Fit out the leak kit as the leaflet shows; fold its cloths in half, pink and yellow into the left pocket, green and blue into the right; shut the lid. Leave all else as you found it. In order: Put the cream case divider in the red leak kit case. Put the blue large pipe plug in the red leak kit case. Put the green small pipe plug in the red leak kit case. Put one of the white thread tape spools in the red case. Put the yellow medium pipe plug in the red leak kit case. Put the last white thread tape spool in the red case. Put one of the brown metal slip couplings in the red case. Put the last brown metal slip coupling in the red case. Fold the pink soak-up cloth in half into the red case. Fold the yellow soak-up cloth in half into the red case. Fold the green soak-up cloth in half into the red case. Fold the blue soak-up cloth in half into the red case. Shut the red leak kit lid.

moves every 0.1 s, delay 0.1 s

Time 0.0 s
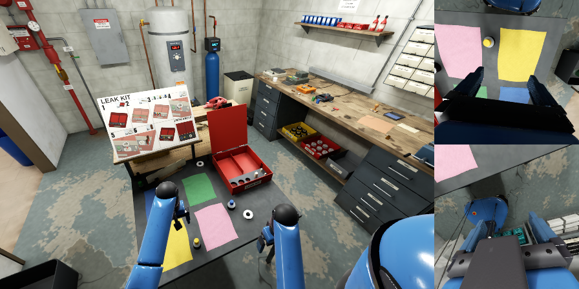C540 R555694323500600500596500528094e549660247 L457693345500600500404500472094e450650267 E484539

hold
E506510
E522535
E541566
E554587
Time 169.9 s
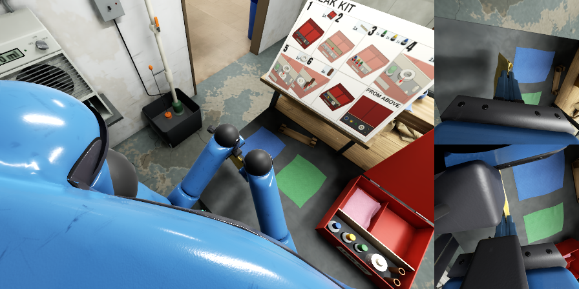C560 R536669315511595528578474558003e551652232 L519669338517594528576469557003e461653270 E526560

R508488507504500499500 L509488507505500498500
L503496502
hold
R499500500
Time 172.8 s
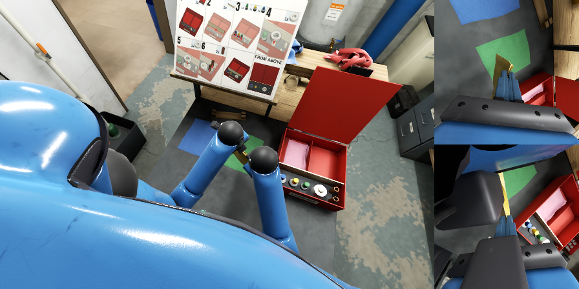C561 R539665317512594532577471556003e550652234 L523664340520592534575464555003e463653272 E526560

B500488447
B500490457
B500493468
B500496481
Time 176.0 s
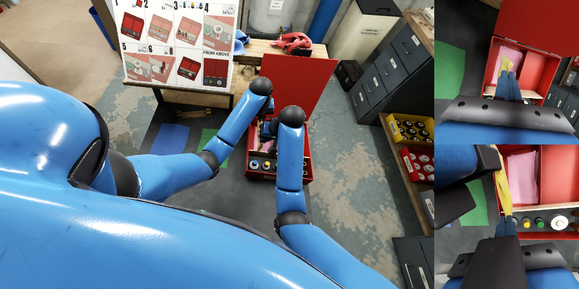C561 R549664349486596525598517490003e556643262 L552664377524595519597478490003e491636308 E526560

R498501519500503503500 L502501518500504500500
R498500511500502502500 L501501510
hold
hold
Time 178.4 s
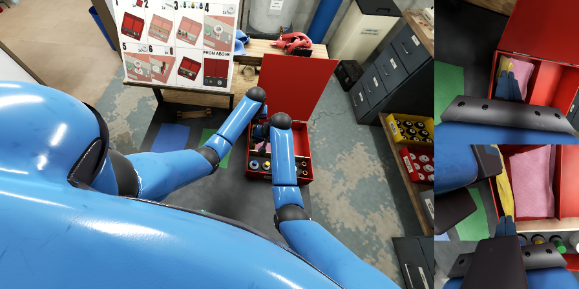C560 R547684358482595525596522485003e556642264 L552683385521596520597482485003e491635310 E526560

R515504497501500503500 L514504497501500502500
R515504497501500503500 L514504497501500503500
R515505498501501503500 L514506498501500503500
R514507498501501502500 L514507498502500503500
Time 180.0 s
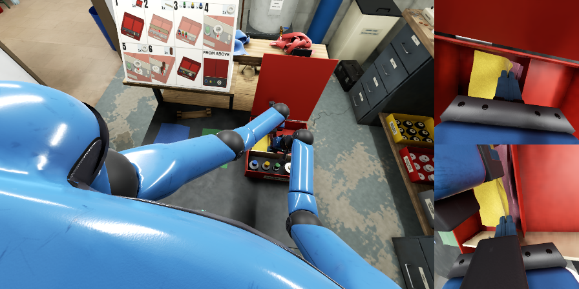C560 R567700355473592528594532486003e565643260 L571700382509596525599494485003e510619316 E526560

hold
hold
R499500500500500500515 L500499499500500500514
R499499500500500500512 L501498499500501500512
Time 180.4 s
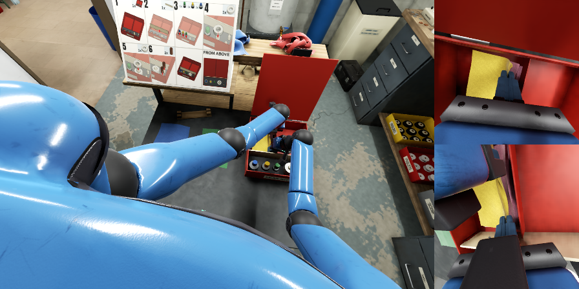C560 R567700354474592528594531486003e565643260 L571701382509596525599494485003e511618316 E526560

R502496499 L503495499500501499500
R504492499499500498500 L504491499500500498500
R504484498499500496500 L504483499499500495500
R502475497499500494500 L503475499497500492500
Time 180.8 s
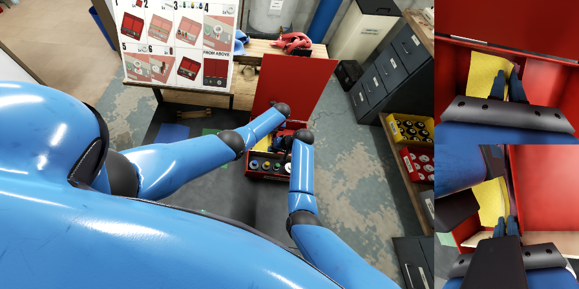C561 R568699354475593528595529486016e564643260 L572698382511596524599493485015e510619315 E526560

R499467495499500492500 L500467501497500491500
R496464495499500492500 L497465502498500492500
R496477497499500495500 L497478501499500495500
R499492499 L499493500
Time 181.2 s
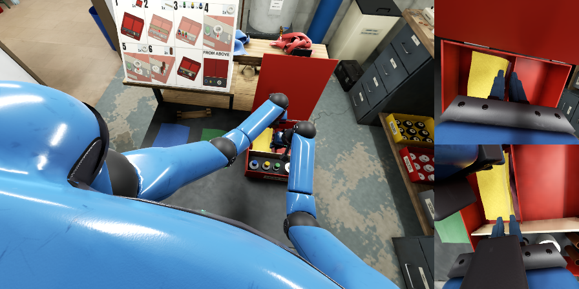C560 R568686352485595527597519485015e562644259 L573685382523595521597480485015e504626313 E526560

hold
hold
hold
hold
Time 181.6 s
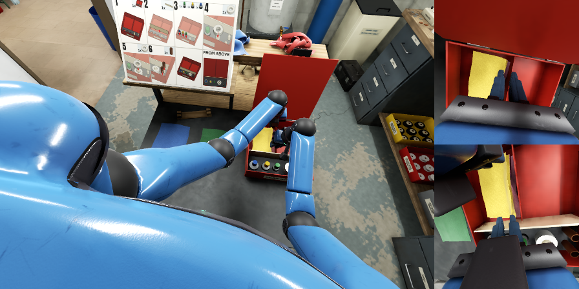C560 R567684352487596526597517485015e562644260 L572683382524595521597479485015e502627313 E526560

R499499500 L499499500
R499499500
hold
hold
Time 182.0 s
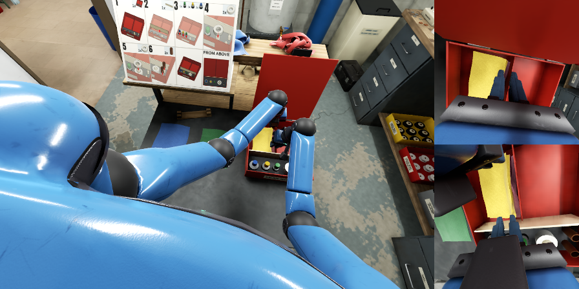C560 R567684352487596526597517485015e562644260 L573683382524595521597479485015e503627313 E526560

R495494490500498498500 L493494493500498499500
R490488480500496495500 L485488485500496499500
R487485475501494494500 L479485480499494498500
R485485475501492494535 L476484478499492498535
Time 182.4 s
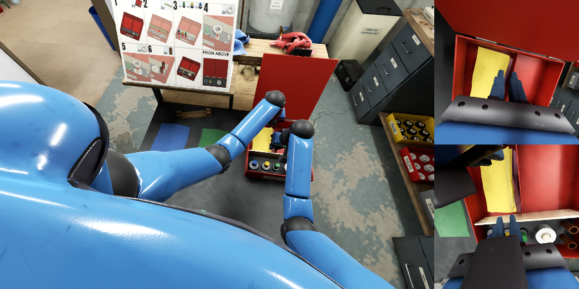C561 R564680346490596526599513490015e560645256 L568680378525594522597477489015e499631309 E526560

R483490476500490493500 L471489479499490499500
R483495479500488492500 L468495480498488499500
R484498482499486492500 L468499481497486500500
R484499485499486492500 L468500482497486500500
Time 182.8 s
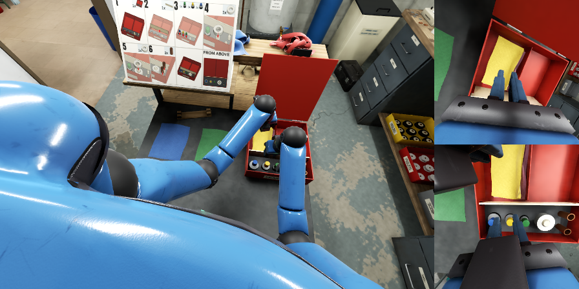C560 R558677337497597526600502506035e557649248 L556676369523594524597475506015e490640301 E526560

R485500487499486492500 L468501484498486500500
R485500489499485493500 L469502485498486500500
R485500492500485494500 L469502487497486500500
R486500495500485494500 L469502490497485500500
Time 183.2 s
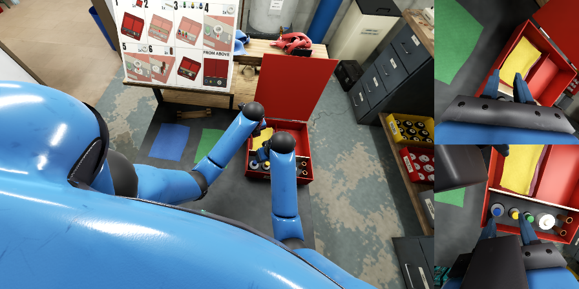C560 R551676331502597525595490528050e554650244 L542676362519595525593475527039e482646293 E526560

R486500498499485495500 L469502492497485499500
R486501501499484496500 L469501494497484499500
R485501505498484497500 L469501496497484499500
R484501508498484498500 L469502497497484500500
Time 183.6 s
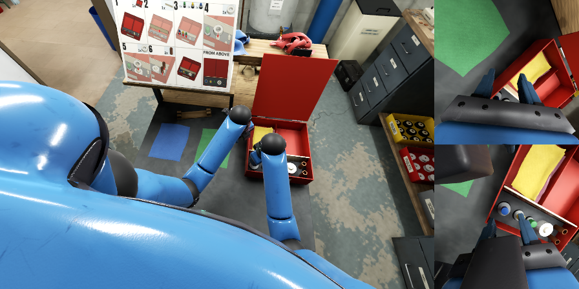C560 R545677331504597524585484550050e552650243 L528677359514596525583475549050e474650287 E526560

R484503511498484499500 L470503499497484500500
R483505512497484498500 L470504499497484500500
R483504513497484497500 L471505500497484501500
R483505513498484498500 L471506500496485501500
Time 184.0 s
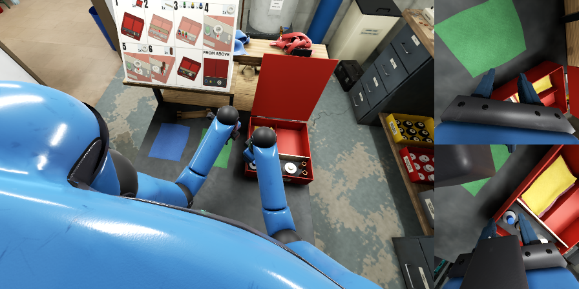C560 R537679336501598521569484570050e550648249 L514678359509597523568477569050e469651283 E526560

R482506513498485498500 L471506499496485500500
R481507514498485497500 L471507499496484500500
R479508515498484497500 L471508500495484500500
R479508516498485497500 L471508502495485500500
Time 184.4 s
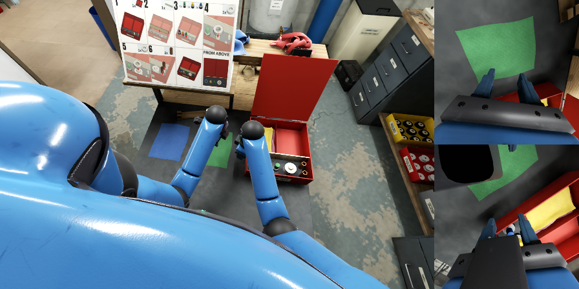C560 R529682342501598517550485585050e547645256 L502681359504598518550482585050e466652281 E526560

R480508519497486498500 L473508505495486500500
R481507522496487498500 L476508507496487499500
R483506521496489499500 L480507509496488499500
R485505519496491499500 L482507509496490500500
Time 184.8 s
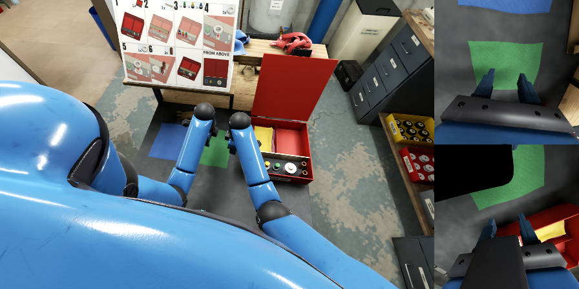C560 R521685351501599512530488595050e542639266 L490685361502599512531488594050e464652282 E526560

R487504517496492499500 L485505508497492500500
R489503514497493499500 L487504506498493499500
R494501508499496500500 L492502503
L498500501500499500500
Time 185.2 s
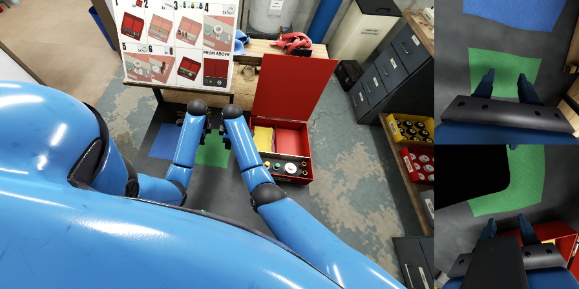C561 R516687358502600507519493598050e538631277 L484688364502600507519492598050e463651285 E526560

hold
hold
hold
hold
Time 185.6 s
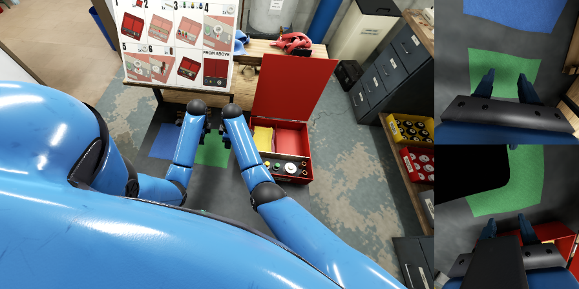C560 R515687358501600507519493598050e537630278 L484687364502600508519492598050e463651286 E526560

R500501501
hold
R500500500
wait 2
R500502500 L500502500
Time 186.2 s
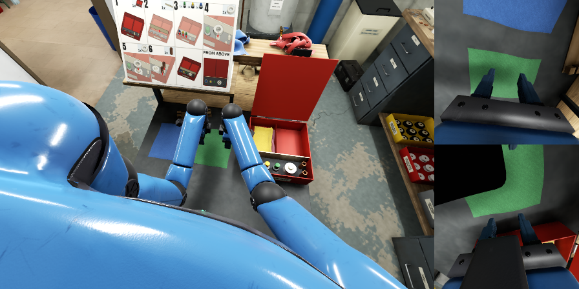C560 R515687358501600507519493598050e538630278 L484687364502600508519492598050e463651286 E526560

R500508500e500508501 L500508500e500508501
R500514500e500515501 L500514499e500516501
R500515500e500517500 L500515500e500517501
R500510500e500511500 L500510500e500511501
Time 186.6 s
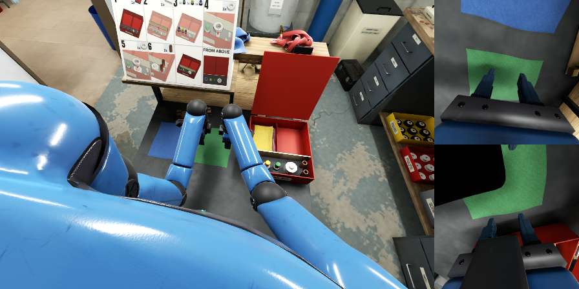C560 R516688358501600507519493598050e538630278 L484688364502600508519492598050e463651286 E526560

hold
hold
hold
hold
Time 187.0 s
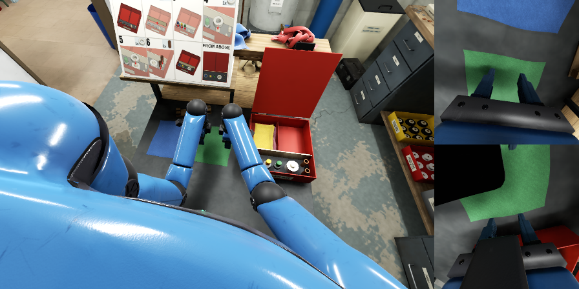C561 R515687358501600507519493598050e538630278 L484687364502600508519492598050e463651286 E526560

hold
R498509503497499500500 L502509501497499501500
R496518505494498501500 L504518502494499501500
R496521505495499501500 L504521503495499501500
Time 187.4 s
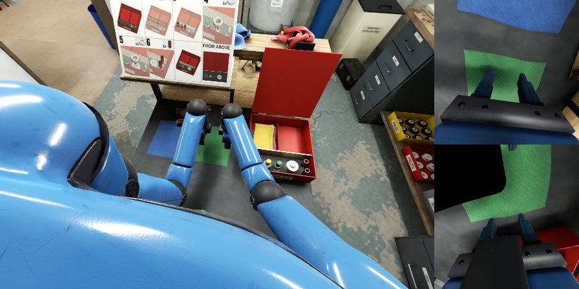C560 R515689359501600505518495598050e537628280 L484689364501600506518494598050e463651287 E526560

R497520503 L503521502497499501500
R498518501499500500500 L503518500
R499515500 L502514498
R500508499 L500508498
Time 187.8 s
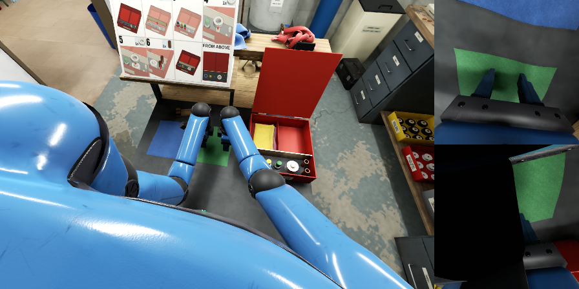C561 R514698360500600500517500598050e535622285 L486698365500600500517500599050e464650288 E526560

hold
R500500500
hold
R500500500
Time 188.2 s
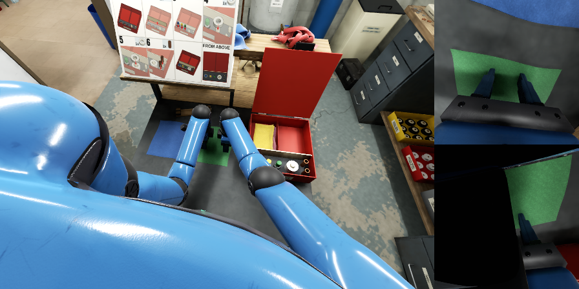C560 R514700360500600500517500598050e535621286 L486700365500600500517500599050e464651288 E526560

R500501500 L500501500
R500502500 L500502500
R500503500 L500503500
L500503500
hold
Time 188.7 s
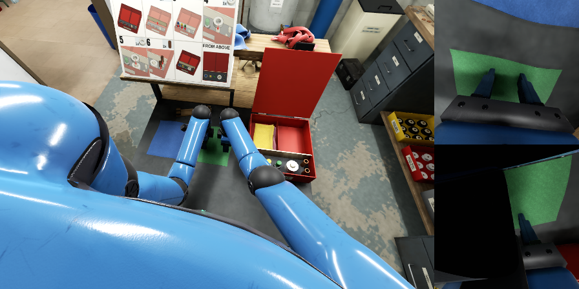C560 R514701360500600500517500598050e535620287 L486701365500600501517499599050e464651289 E526560

R500503500500500500492 L500503500500500500492
hold
R500504500500500500492
hold
R500503500
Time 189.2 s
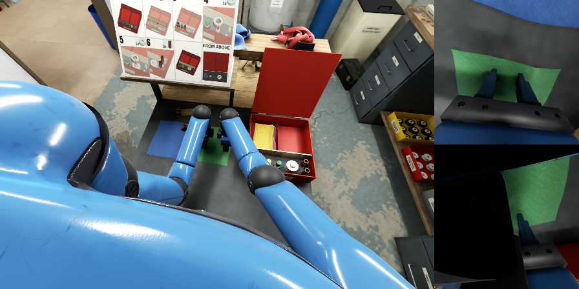C560 R514701360501600500517500598043e535620288 L486701365500600501517500599042e464651289 E526560

hold
R500503500500500501490 L500503501500500500490
R500504500500500501490 L500503501500500500490
R500504500500500500490
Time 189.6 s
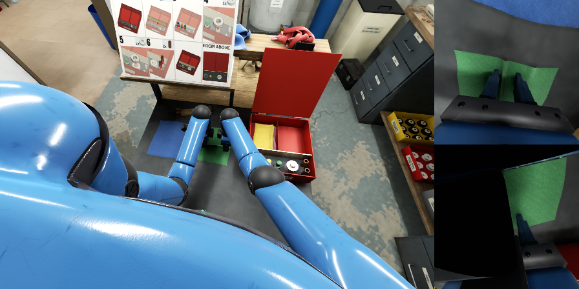C560 R514701360500600500517500598043e535620287 L486701365500600500517500599033e464651289 E526560

hold
R500503500
hold
R501504500500500500493 L500503501500500500493
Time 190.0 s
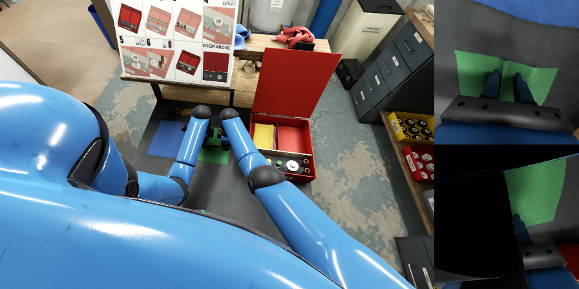C560 R514701360500600500517500598033e535620287 L486701365500600500517500599033e464651289 E526560

hold
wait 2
R500503500
hold
hold
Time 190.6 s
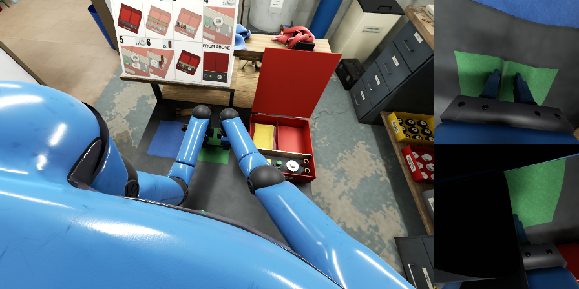C560 R514701360500600500517500598026e535620287 L486701365500600500517500599033e464650289 E526560

R501504500
R501504500500500500490 L500503500500500500490
R501504500500500500490
hold
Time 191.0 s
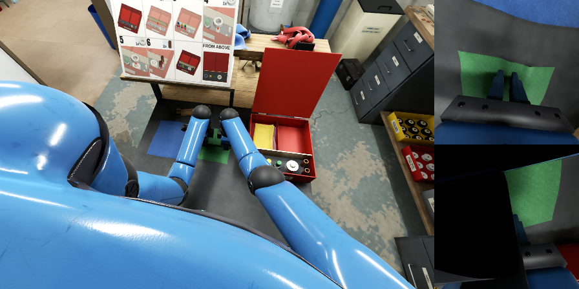C560 R514701360500600500517500598027e535620287 L486701365500600501517499599017e464651289 E526560

R501503500
hold
L500504500
R500504500500500500492 L500504500500500500492
L500503500
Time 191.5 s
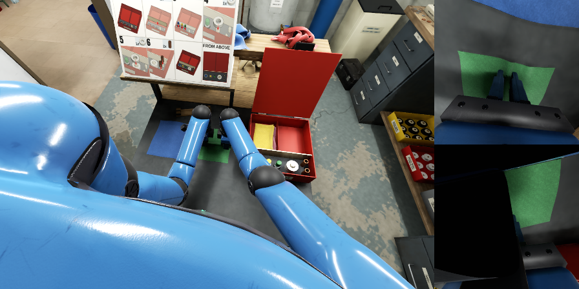C560 R514701360500600500517500598017e535621287 L486701365500600501517499599017e464651289 E526560

hold
hold
R501503501
hold
